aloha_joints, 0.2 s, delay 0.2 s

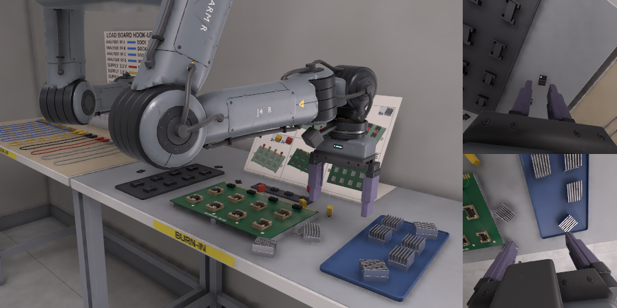R joints -31 -3 8 130 13 -99 -21, 248 -304 123, 0 0 -100, 0 -100 0, 94. L joints -10 -6 30 106 2 -94 -16, 316 413 58, 0 -1 -100, -29 96 -1, 30. Torso joints 629. Base. Camera -408 -631 403, 71 65 -26, 68 -74 1
[-0.179, -0.111, 0.530, 1.844, 0.041, -1.637, -0.285, 0.32, -0.536, -0.047, 0.147, 2.267, 0.219, -1.733, -0.366, 1.00, 0.629, 0.000, 0.000, 0.000]

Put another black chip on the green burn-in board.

[-0.165, -0.103, 0.542, 1.760, 0.038, -1.562, -0.292, 0.32, -0.536, -0.046, 0.146, 2.267, 0.219, -1.734, -0.365, 1.00, 0.629, 0.000, 0.000, 0.000]
